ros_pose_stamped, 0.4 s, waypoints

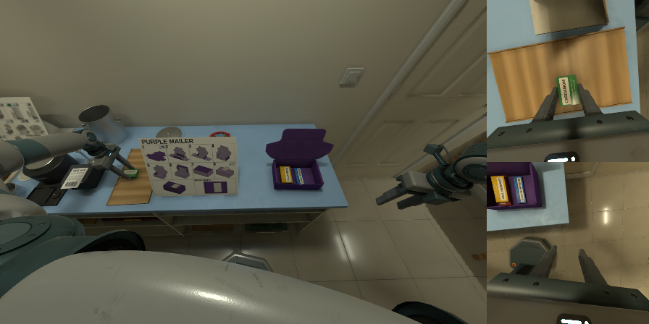R 436 -430 239, 7 0 -100, -1 -100 0, 56. L 451 704 35, 4 -17 -99, -97 -24 0, 48. Base. Head 12 54. Camera 127 17 767, 57 12 -81, 21 -98 0
right_pose: {position: {x: 0.4361, y: -0.4297, z: 0.2390}, orientation: {x: 0.999, y: -0.006, z: 0.033, w: 0.000}}
right_gripper: {position: 0.0562}
left_pose: {position: {x: 0.4506, y: 0.7038, z: 0.0352}, orientation: {x: 0.784, y: -0.615, z: 0.066, w: 0.055}}
left_gripper: {position: 0.0482}
base: {forward: 0.0000, left: 0.0000, turn_left: 0.000}
head: {pan: 0.209, tilt: 0.941}

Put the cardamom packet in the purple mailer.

right_pose: {position: {x: 0.4349, y: -0.4300, z: 0.2395}, orientation: {x: 0.999, y: -0.006, z: 0.034, w: 0.000}}
left_pose: {position: {x: 0.4117, y: 0.6952, z: 0.1408}, orientation: {x: 0.895, y: -0.440, z: 0.051, w: 0.040}}
left_gripper: {position: 0.0352}
base: {forward: 0.0000, left: 0.0001, turn_left: 0.000}
head: {pan: 0.206, tilt: 0.940}
